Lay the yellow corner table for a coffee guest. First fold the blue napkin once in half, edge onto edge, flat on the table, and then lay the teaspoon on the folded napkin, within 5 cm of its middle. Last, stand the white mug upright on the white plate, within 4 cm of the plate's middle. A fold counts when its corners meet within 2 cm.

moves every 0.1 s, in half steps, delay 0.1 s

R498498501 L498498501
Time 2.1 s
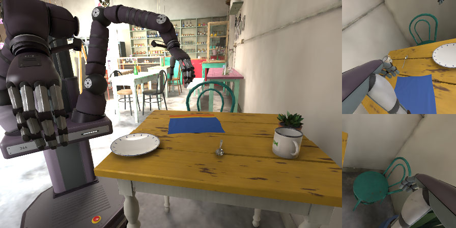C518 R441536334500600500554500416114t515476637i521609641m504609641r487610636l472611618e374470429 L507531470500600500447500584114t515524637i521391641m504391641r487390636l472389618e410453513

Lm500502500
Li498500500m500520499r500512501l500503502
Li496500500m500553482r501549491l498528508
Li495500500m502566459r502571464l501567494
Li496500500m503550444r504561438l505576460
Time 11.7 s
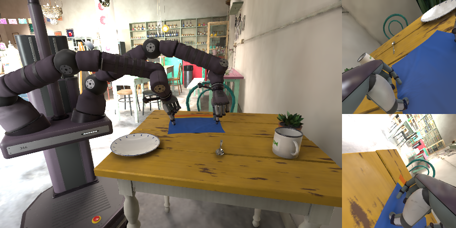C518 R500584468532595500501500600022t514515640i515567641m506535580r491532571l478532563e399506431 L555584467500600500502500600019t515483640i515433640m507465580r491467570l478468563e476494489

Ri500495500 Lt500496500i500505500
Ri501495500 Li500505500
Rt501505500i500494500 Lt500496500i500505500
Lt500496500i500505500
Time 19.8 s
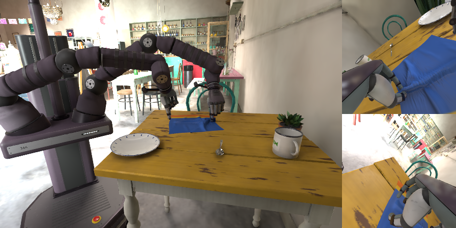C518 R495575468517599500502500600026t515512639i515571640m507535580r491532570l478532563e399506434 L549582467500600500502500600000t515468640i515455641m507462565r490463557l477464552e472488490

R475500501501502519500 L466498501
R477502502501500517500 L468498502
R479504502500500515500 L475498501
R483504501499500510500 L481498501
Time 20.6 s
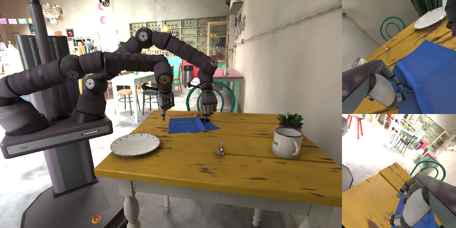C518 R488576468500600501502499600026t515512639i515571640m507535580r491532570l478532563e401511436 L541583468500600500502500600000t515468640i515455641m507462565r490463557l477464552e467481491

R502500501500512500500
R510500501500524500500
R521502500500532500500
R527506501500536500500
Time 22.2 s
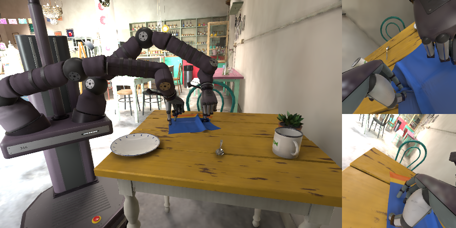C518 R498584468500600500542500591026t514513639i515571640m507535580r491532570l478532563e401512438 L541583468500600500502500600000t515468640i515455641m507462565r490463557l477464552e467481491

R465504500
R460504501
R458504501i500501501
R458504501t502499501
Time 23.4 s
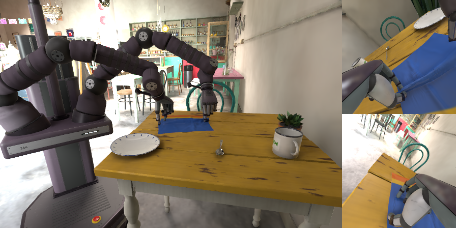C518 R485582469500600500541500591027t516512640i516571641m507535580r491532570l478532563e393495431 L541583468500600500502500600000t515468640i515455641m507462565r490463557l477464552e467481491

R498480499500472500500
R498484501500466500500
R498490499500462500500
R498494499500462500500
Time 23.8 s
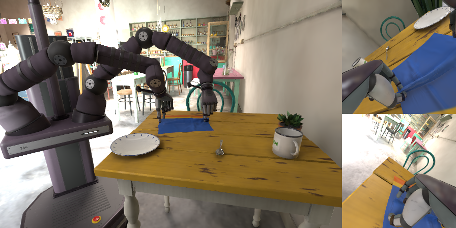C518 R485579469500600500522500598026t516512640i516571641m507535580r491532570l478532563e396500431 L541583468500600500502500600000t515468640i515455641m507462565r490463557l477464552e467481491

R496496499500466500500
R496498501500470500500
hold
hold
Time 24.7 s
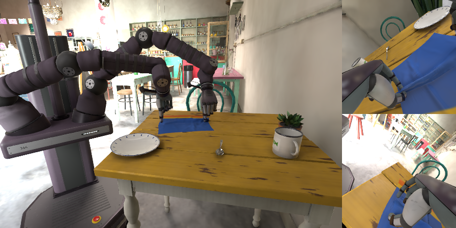C518 R485579469500600500502500600026t516512640i516571641m507535580r491532570l478532563e399508433 L541583468500600500502500600000t515468640i515455641m507462565r490463557l477464552e467481491

R500516500
R500522500
R498522499
R498518499
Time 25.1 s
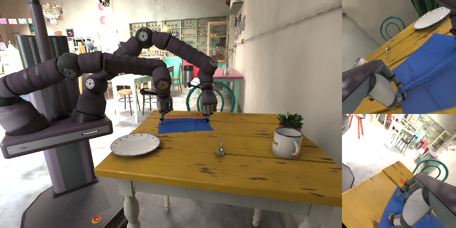C518 R486583468499600500502500600026t516512640i516571641m507535580r491532570l478532563e400510433 L541583468500600500502500600000t515468640i515455641m507462565r490463557l477464552e467481491

R498514501
R498512501i499500500
hold
R496508499t499501500
hold
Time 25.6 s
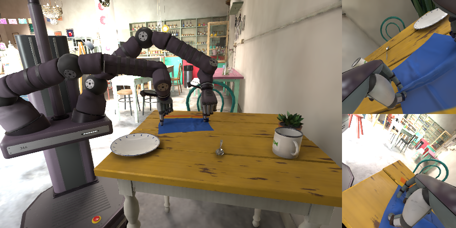C518 R486584468500600500502500600026t516512640i515571640m507535580r491532570l478532563e400510433 L541583468500600500502500600000t515468640i515455641m507462565r490463557l477464552e467481491

R496506499i500501500
Rt499501500
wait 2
Rt499505500i500496501
hold
R498506501
Rt500504500i500494500
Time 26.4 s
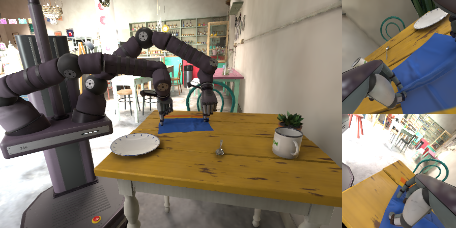C518 R486583469500600500502500600022t515516640i515570641m507535580r491532570l478532563e400510433 L541583468500600500502500600000t515468640i515455641m507462565r490463557l477464552e467481491

Ri500494500
R496506499t500504500i500494500
Rt500504500i500494500
Rt500504500i500494500
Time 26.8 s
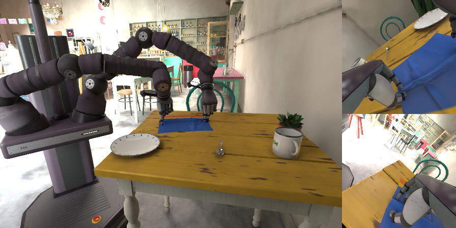C518 R486584469500600501502499600016t515519640i515564641m507535580r491532570l478532563e400510433 L541583468500600500502500600000t515468640i515455641m507462565r490463557l477464552e467481491

Rt500504500i500494500
Rt500504500i500495500
Rt500504500i500495500
Rt500505500i500495500
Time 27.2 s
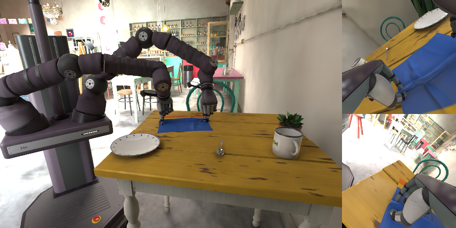C518 R486584468500600500502500600010t515522640i515559641m507535580r491532570l478532563e400510433 L541583468500600500502500600000t515468640i515455641m507462565r490463557l477464552e467481491

Rt500505500i500495500
Rt500505500i500495500
Rt500505500i500495500
Rt500505500i500495500
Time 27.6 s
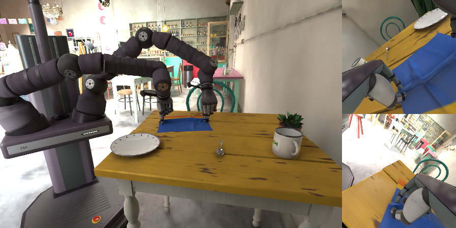C518 R486583468500600500502500600003t515526640i515553641m507535580r491532570l478532563e400510433 L541583468500600500502500600000t515468640i515455641m507462565r490463557l477464552e467481491

Rt500506500i500495500
Rt500506500i500495500
Rt500506500i500495500
Rt500506499i500495500
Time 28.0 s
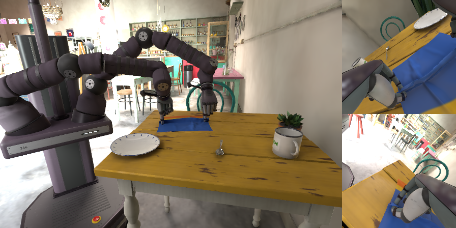C518 R486583468500600500502500600000t515531640i515546641m507535580r491532570l478532563e400510433 L541583468500600500502500600000t515468640i515455641m507462565r490463557l477464552e467481491

Rt500503499i500497499
Rt501511497i502492496m500500499r500500499l500500499
Rt502518495i503486493m500500496r500500496l500500497
Rt502522493i504481491
Rm500500496r500500496l500500497
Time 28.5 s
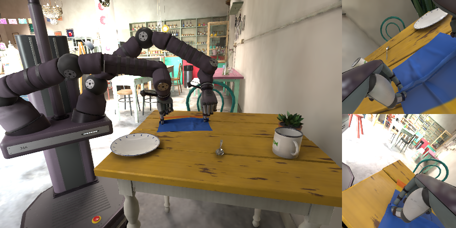C518 R486583468500600500502500600000t515531640i516545641m507535578r491532568l478532561e400510433 L541583468500600500502500600000t515468640i515455641m507462565r490463557l477464552e467481491

Rm500500496r500501496l500501497
Rm500500496l500501497
Rm500500496r500501497l500501497
Rm500500496r500501497l500501497
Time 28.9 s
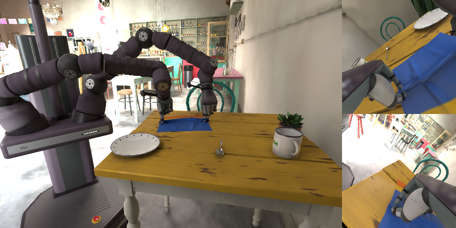C518 R486583468500600500502500600000t515531640i515545641m507536574r491533564l478533558e400510433 L541583468500600500502500600000t515468640i515455641m507462565r490463557l477464552e467481491

Rm500500496r500501497l500501497
R495500505m500500496r500501497l500501497 L498490501
R493484509m500501496r500501497 L497476503
R494462515r500501498l499501498 L495454509
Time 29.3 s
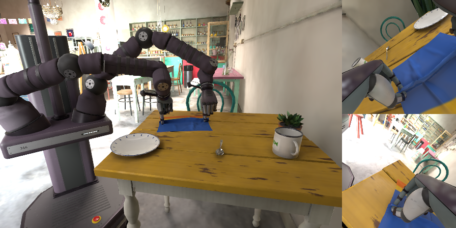C518 R486583468500600500502500600000t515530640i515545641m507536569r491534560l478534554e400510433 L541582468500600500502500600000t515468640i515455641m507462565r490463557l477464552e467481491

R493436519m500501498r500502499l499501499 L492434512
R492420523r500502499l499501499 L491420516
R491412526 L490414520
R494408529 L491412524
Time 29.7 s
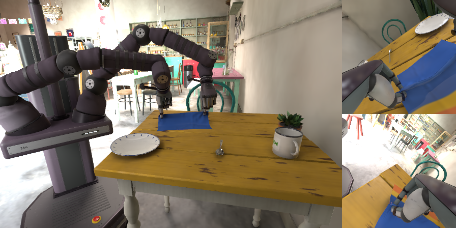C518 R485572472500600500502500600000t515531641i515545641m507537566r491536558l477535552e398504435 L540570470500600500502500600000t515468640i515455641m507462565r490463557l477464552e462475493

R493410533 L492412529
R492412529 L491416524
R490416522 L492426514
R491442495 L493452488
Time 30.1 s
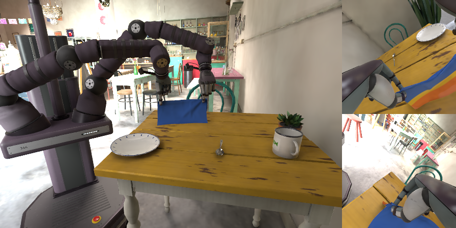C518 R484556477500600500502500600000t515531641i515545641m507537566r491537557l477535552e397501440 L539555474500600500502500600000t515468640i515455641m507462565r490463557l477464552e456471495

R492484462 L494492455499500502500
R496524434 L496528432
R496548426 L496552426
R495560430 L496562432
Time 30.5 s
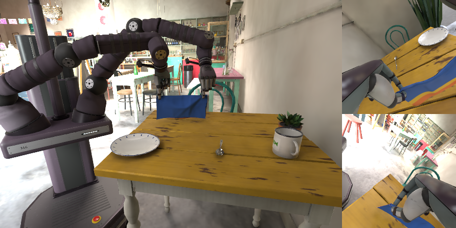C518 R484554470500600500502500600000t515531641i515545641m507537566r491537557l477535552e396500434 L538555466499600500502500600000t515468640i515455641m507462565r490463557l477464552e457471492

R494566434 L496562434
R494566434 L495562436
R494564432 L496562434
R496562432 L495562436
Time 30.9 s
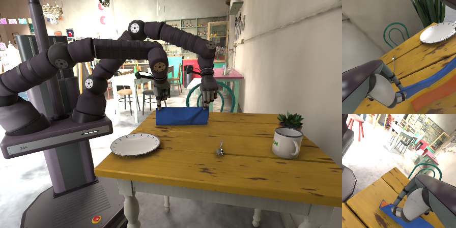C518 R483566458500600500502500600000t515531641i515545641m507537566r491537557l477535552e396501426 L538566454499600500502500600000t515468640i515455641m507462565r490463557l477464552e461475488

R495562436 L495558436
R496554441 L496552441
R496544447 L496542447
R496532455 L496530455
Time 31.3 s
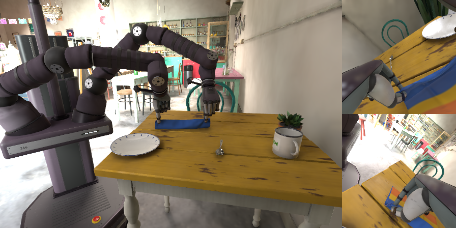C518 R483577446500600500502500600000t515531641i515545641m507537566r491537557l477535552e397505420 L538577443499600500502500600000t515468640i515455641m507462565r490463557l477464552e464479483

R496524463 L496520463
R495514474 L498512477
L497506487
R497500497
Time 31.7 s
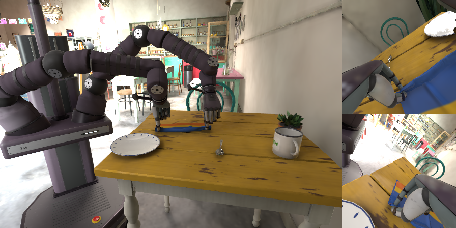C518 R483581440500600500502500600000t515531641i515545641m507537566r491537557l477535552e397508417 L538581437499600500502500600000t515468640i515455641m507462565r490463557l477464552e466481481

hold
L498496501
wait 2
R498496499i504482491 L498496499t502480494
R497496497t501514495i502491494m500499502r500498503l501499502 L497496497t501488496i502509495m500501502r501502503l500501502
R497496495t500498498i500509498m500496506r500496508l501498505 L497494495t500503499i500492499m499502508r501504508l501504507
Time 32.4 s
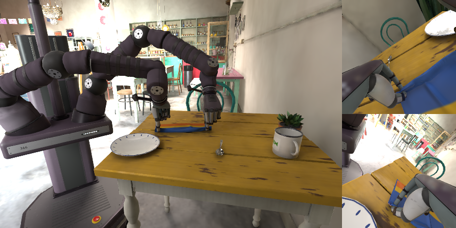C518 R483581439499600500502500600000t515531640i515545641m507537567r491536558l477535552e397508417 L537581436499600500502500600000t515468640i515454641m507462566r490464558l477464552e466480481

R497494495t500488499i499521500m499498511r500498507l501497510 L497494495t500513499i499480499m500504510r501502507l501502506
R497492495t500484500i499522500m499499510r500497508 L497492495t500517500i499478500m499502510r500503508l501503507
R497490495i500515501r500499506 L497490495t500513500m500500506r500501506l500501505
R497480495t500495500m500500503 L497480495t500505500i500495500m500499505
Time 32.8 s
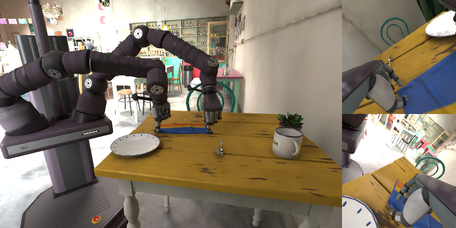C518 R483581439499600500502500600016t515519639i514566640m506535577r491532567l478532561e397508417 L537581435499600500502500600016t515481640i515435640m507466577r491468567l478468560e466480480

R497468495i501500500m500500502l500500501 L497468495
R496450499r500500501 L498450499
R497436503 L499434504
R497424512 L499422512
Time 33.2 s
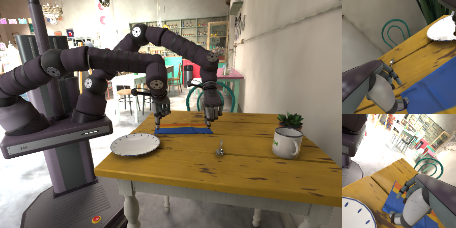C518 R483575438500600500502500600020t515517639i515567640m506535580r491532570l478532563e396506417 L537575435500600500502500600020t515483639i515432640m507465580r491468570l478468562e464478481

R497422518 L498420516
R497432520 L499432518
R497450518 L497450518
R497472512 L499472512
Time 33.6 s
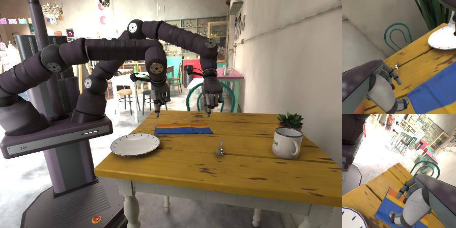C518 R483562441500600500502500600020t515517639i515567640m506535580r491532570l478532563e395502420 L538562437500600500502500600020t515483639i515433640m507465580r491468570l478468562e460474483

hold
hold
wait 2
Lt500504501i501494501m499500504
Lt500517503i503480503m498493526
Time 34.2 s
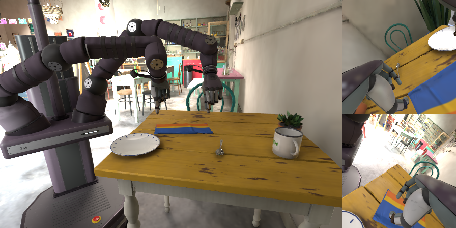C518 R483559442499600500502500600020t515517639i515567640m506535580r491532570l478532563e395501421 L538560439499600500502500600020t515483639i515433640m507465580r491468570l478468562e459473484

Lt500531501i505467502m498469550
Lt501532498i506466499m500442553
R498498501 Lt500524495i505478497m501443532
Lt500512496i504490498m501462510
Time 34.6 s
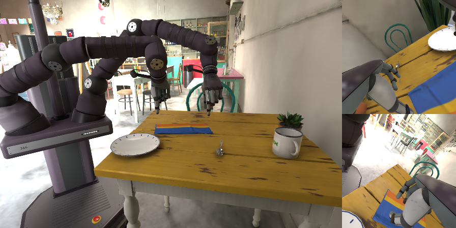C518 R483560442499600500502500600020t515517639i515567640m506535580r491532570l478532563e395502421 L538560439499600500502500600091t515516640i521396642m505424637r491468570l478468562e459473484

Lm501477501
hold
Lt500494502i500504500m500505500
R492492492500504500500 L497498497500496500500t500482502i500512500
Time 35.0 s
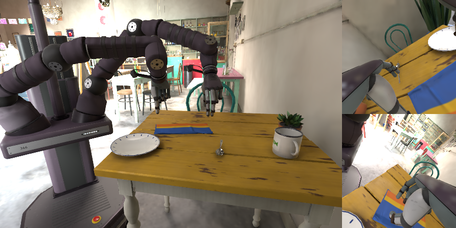C518 R483559442499600500502500600020t515517639i515567640m506535580r491532570l478532563e395502421 L538560439499600500502500600114t515524637i523391641m506393641r491468570l478468562e459473484

R486486477500512500500 L498498493500492500500i500512500m500511500
R478476461500520500500 L499498487500486500500t500487500i500512500m500512500
R472468451500528500500 L499498483501482498500t500489500i500512500m500512500
R468460437500534500500e444432462 L500500479501478498500t500488500i500512500m500512500
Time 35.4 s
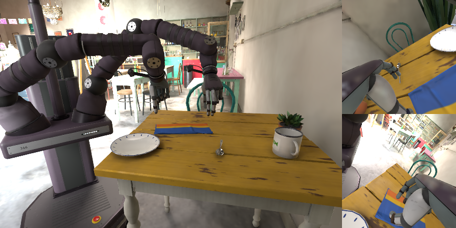C518 R481558438499600500508500600020t515517639i515567640m506535580r491532570l478532563e392497417 L538560437499600500498500600086t515506640i523404641m506406641r491468570l478468562e459473483

R463456432501540498500e438426462 L501500475499474498500t500489500i500512500m500512500
R463454425501542498500e434432463 L503500474498472499500t500490500i500512500m500512500
R461456423500542500500 L502500471500472500500t500492500i500512500m500512500
R461462423500542500500 L501500473500472500500i500512500m500512500
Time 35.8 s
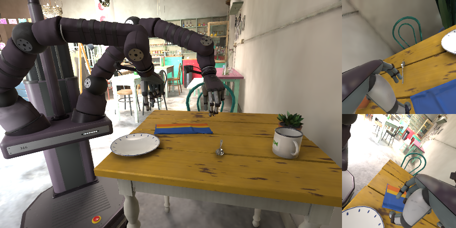C518 R476550426500600500531500595020t515517639i515567640m506535580r491532570l478532563e381484410 L539560433500600500482500598057t515493640i523419641m506422641r491468570l478468562e456471482

R461468423500542500500 L502500471501472498500t500496500i500512500m500512500e488492478
R461476423498544499500 L503500474499472498500t500496500i500512500m500506500
R461482423500544500500 L502500471499472498500t500495500i500505500m500505500
R461488423500544500500 L501500473500472500500t500494500i500504500
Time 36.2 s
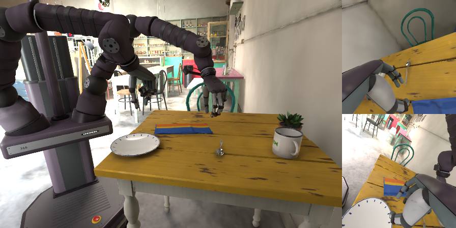C518 R469545412500600500556500583020t515517639i515567640m506535580r491532570l478532563e369474405 L539561428500600500465500594036t515486640i523435641m506436641r491468570l478468562e454469479

R459490422500542500500 L501500473500472500500t500501500
R461492425498542499500 L501500473501472498500t500496499i500505499m500504498r500500499l500500499
R461492423498542499500 L501500473501472498500t500499500i500501500m500501500r500500501l500500501
R461494423500542500500 L502500471499472498500t500492499i500503499m500503499r500500499l500500499
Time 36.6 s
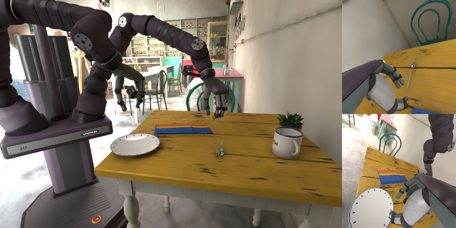C518 R462543396500600500578500562020t515517639i515567640m506535580r491532570l478532563e357467403 L540561422500600500447500585027t515482639i523440640m506440640r491468570l478468562e451468474

R461492423500542500500 L502500471498472499500t500498500i500498500m500498500r500500501l500500501
R461494423500542500500 L501502473500472500500t500498500m500498500
R461492425498542499500 L501500473500472500500
R461492425498544499500 L501502473501472498500
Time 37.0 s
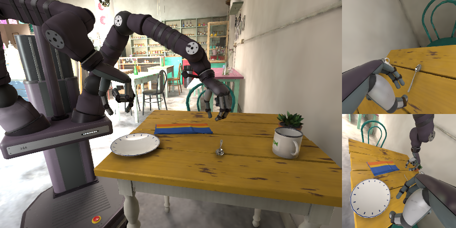C518 R456542383500600501591500542020t515517639i515567640m506535580r491532570l478532563e352464402 L541562418500600499434501575024t515478639i523439640m506439640r491468570l478468563e449467470

R461492425500544500500 L501500473501472498500
R461492423500542500500 L501500473501472498500
R461494423499542502500 L504500472501472498500
R463494423498542501500 L502500471501472498500
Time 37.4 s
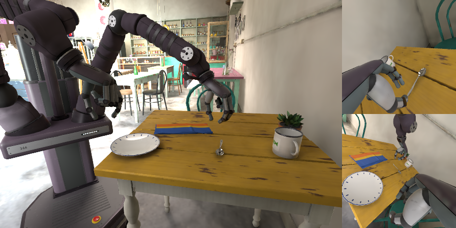C518 R449541369500600501599500516020t515517639i515567640m506535580r491532570l478532563e347461403 L542562413500600499422501563024t515478639i523439640m506438640r491468570l478468563e445468461

R463494425498542499500 L501500473500472500500
R461492425498542499500 L501502473500472500500
R462492427500542500500e503494513 L503506474501472498500
R466494435500538500500e509496513 L502514471501476498500
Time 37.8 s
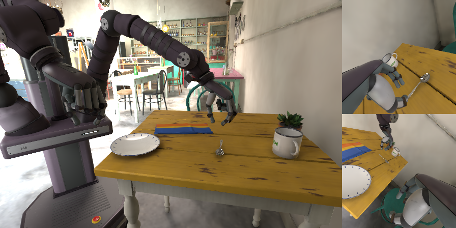C518 R443540355500600500599500489020t515517639i515567640m506535580r491532570l478532563e344460405 L543563408500600499412501548024t515478639i523439640m506438640r491468570l478468563e441471449

R469494439498534499500 L501524473501480498500
R473494449498528499500 L502530478500486500500
R478496459498524499500 L502532480500488500500
R483496466499518502500 L500526484
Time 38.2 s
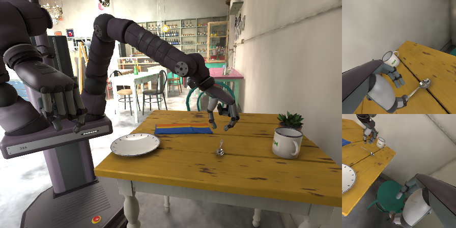C518 R437539343500600500594500466020t515517639i515567640m506535580r491532570l478532563e346459407 L543568402501600500406501535024t515478639i523439640m506438640r491468570l478468563e438478437

R486496475499514502500 L500522485501494498500
R490496485500510500500 L500512492501496498500
R493498494
hold
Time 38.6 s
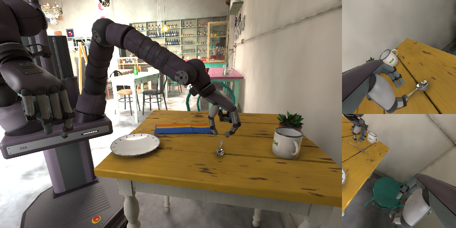C518 R435539338500600500591501458020t515517639i515567640m506535580r491532570l478532563e346459407 L544572400501600500405501531024t515478639i523439640m506438640r491468570l478468563e438480434

hold
hold
L498516501t500499500
L498536501498502499500t500493499i500502499m500503499r500500498l500500498
L497550503t500497500i500501500m500501500r500500499l500500499
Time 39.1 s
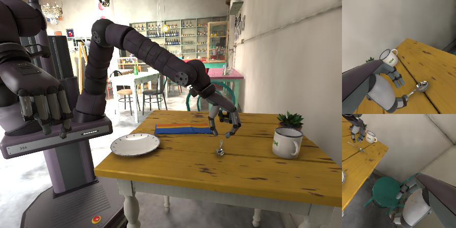C518 R435539338500600500591500458020t515517639i515567640m506535580r491532570l478532563e346459407 L544573400501600500405501531024t515478639i523439640m506438640r491468570l478468563e439482433

L499548504t500492498i500504499m500504498r500500497l500500498
L498540501t500499500i500500501m500501500r500500501l500500501
L498530501t500494499i500502499m500503499r500500499l500500499
L498514501500500500500t500505502i500499501m500499502r500500502l500500501
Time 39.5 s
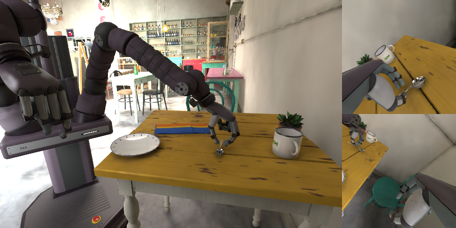C518 R435539338500600500591500458020t515517639i515567640m506535580r491532570l478532563e346459407 L544582400502600499405502532015t515471638i523441640m506441639r491468569l478468562e441485432

Lt500505501l500500501
hold
Lm500499500
hold
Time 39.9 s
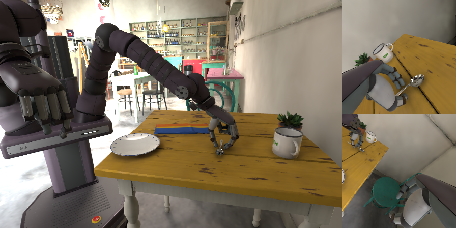C518 R435539338500600500591500458020t515517639i515567640m506535580r491532570l478532563e346459407 L544584400501600499405502532020t515476639i524440641m506440641r491468570l478468563e441485432

Lt500495500i500505500m500505500
hold
Li500505500m500505500
Lt500496500i500505500m500506500
Lt500496500i500505500m500505500
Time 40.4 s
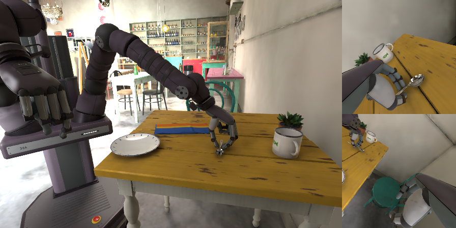C518 R435539338500600500591500458020t515517639i515567640m506535580r491532570l478532563e346459407 L544584400501600499405502532011t515471639i524445641m506445641r491468570l478468563e441485432

Li500505500m500505500
Lt500496500i500505500m500506500
Lt500499500i500501500m500501499
Lt500496499i499501499m500502498r500500498l500500498
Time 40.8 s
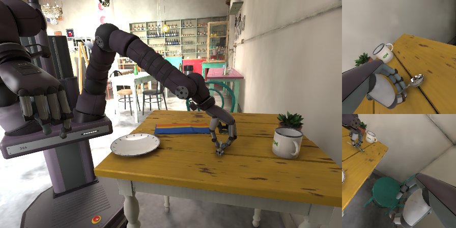C518 R435539338500600500591500458020t515517639i515567640m506535580r491532570l478532563e346459407 L544583400501600499405502532003t515469640i524451641m506451642r491468570l478468563e441485432

Lr500500496l500500497
Lt500494499i500503499m500504499
Lr500499496l500499497
hold
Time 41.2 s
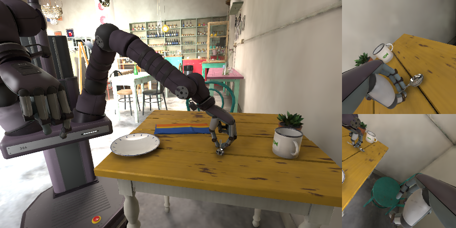C518 R435539338500600500591500458020t515517639i515567640m506535580r491532570l478532563e346459407 L544583400501600499405501532003t515468640i523450641m506450641r491468567l478468560e441485432

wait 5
Li499503499r500499499l500499499
hold
L498496501
L498492501
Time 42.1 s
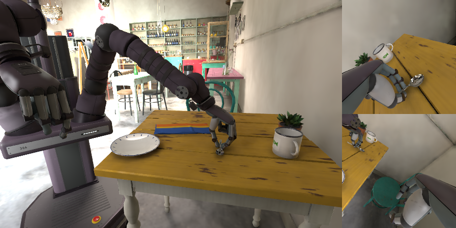C518 R435539338500600500591500458020t515517639i515567640m506535580r491532570l478532563e346459407 L544583400501600499405501532002t515468640i524451641m506451641r491466563l478466557e441485432

L498486501
L498476499
L498468499
L500462500
